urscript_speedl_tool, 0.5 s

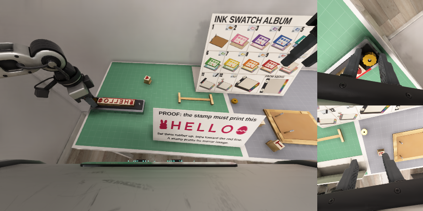R 373 179 246, 0 100 0, 100 0 -3, 47. L -282 376 250, 0 100 0, -54 0 84, 34. Base. Head 0 59. Camera 420, 0 86 52, 100 0 0

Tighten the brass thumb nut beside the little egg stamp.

speedl(in_tool([0.000, 0.000, 0.000, 0.00, 0.00, 0.00]), a=5) # right
rq_move(145) # right
speedl(in_tool([0.000, 0.000, 0.000, 0.00, 0.00, -0.01]), a=5) # left
rq_move(194) # left
set_base([0.000, 0.000, 0.000])
set_head([0.00, 0.00])
